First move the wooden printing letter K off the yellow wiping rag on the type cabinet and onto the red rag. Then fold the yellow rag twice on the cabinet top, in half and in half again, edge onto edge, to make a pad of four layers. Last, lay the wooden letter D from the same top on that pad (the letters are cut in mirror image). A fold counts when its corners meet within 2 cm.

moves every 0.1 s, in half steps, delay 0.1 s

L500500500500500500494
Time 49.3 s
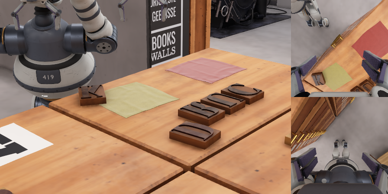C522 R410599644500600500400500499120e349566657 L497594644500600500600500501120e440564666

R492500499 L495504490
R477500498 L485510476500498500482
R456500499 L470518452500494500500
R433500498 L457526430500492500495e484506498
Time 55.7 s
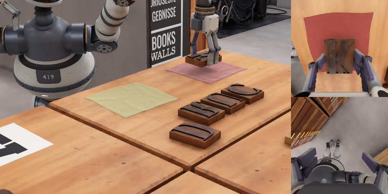C522 R376599643500600500400500499120e318572661 L548626640499600500565500424073e482573657

L509522505
L504508501
hold
hold
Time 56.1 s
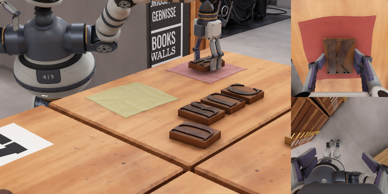C522 R376599643500600500400500499120e318572661 L550630641500600500565500424073e484574656

hold
L500506500
L500514500500500500517
L500514500
hold
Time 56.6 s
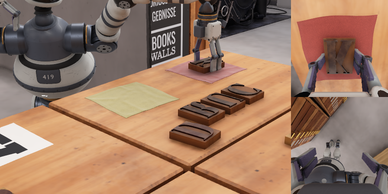C522 R376599643500600500400500499120e318572661 L550631641500600500565500424073e484574656

hold
hold
hold
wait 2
L500482500
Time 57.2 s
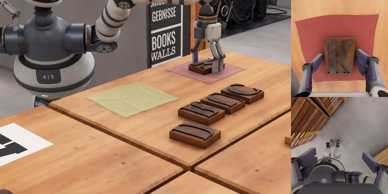C522 R376599643500600500400500499120e318572661 L550632641500600500565500424090e484575656

L498464499500500500487
L487452495
L473452486500500500460e480490502
L449464471500500500460e457492489
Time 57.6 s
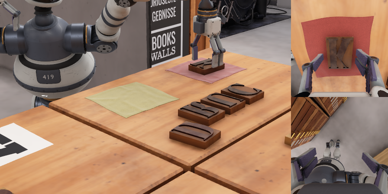C522 R376599643500600500400500499120e318572661 L549626641500600500565500424090e483573657

L427480460500500500460e434494481
L409492451500500500471e420494481
L405496450e419498482
L400498446e419504484
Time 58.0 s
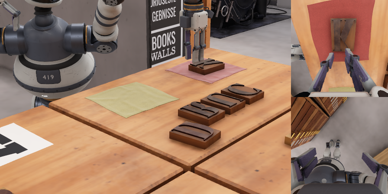C522 R376599643500600500400500499120e319572661 L536621634501600500565499424024e471571654

L400500446e422508486
L400504448e426512489
L401504449e429514492
L401510449e432518493
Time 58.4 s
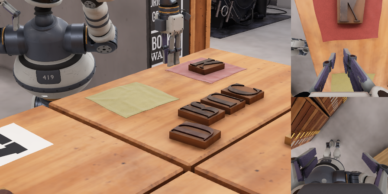C522 R376599643500600500400500499120e319572661 L516621623501600500565499424022e455573652

L402510447e437518497
L407512451e446520496
L418512456
L437510467e468506506
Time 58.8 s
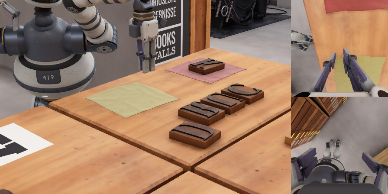C522 R376599643500600500400500499120e319572661 L496623613501600500565499424022e441577651

L457506477e487492512
L479502488
L493500495
hold
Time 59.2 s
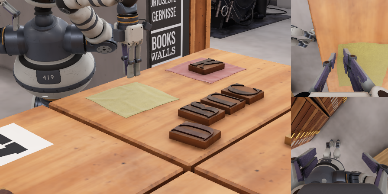C522 R376599643500600500400500499120e319572661 L487624608501600500565500424022e436577653

hold
L500500500
L503508497
L510522491
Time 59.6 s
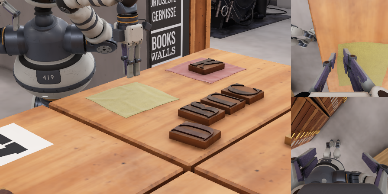C522 R376599643500600500400500499120e319572661 L487624608500600500565500424022e437577653

L513534488
L510536491
L503528497
L500514500
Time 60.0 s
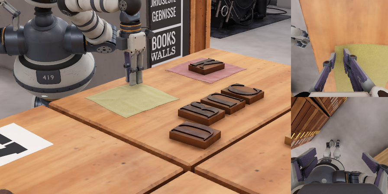C522 R376599643500600500400500499120e319572661 L489630606500600500565500424022e438578651

hold
hold
hold
L500502500
L500504500
L500506500
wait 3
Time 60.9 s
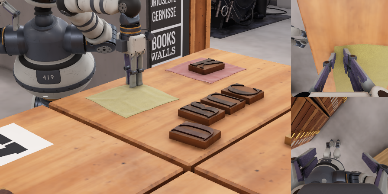C522 R376599643500600500400500499120e319572661 L489631606501600500565499424022e437579651

L497506508
L492506516e493486514
L490506522e494476523
L490506522e497472527
L490506522e499474527
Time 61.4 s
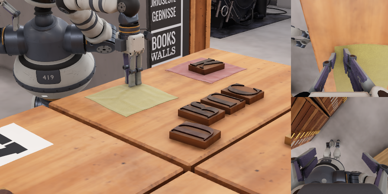C522 R376599643500600500400500499120e319572661 L488631609501600499565499424022e436576653

L491506520501500503494
Le502486513
L498506506502500501490
L502506501502500501500
